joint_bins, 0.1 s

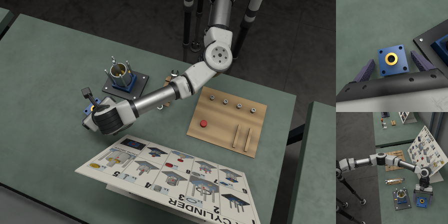R joints -18 78 76 62 71 81 68, 829 -275 25, -21 -60 -77, -94 33 0, 100. Torso joints 606. Base. Camera 970 97 747, -29 -16 -94, -35 94 -5

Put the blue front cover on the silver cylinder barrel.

128 128 128 128 128 128 128 233 128 128 128 128
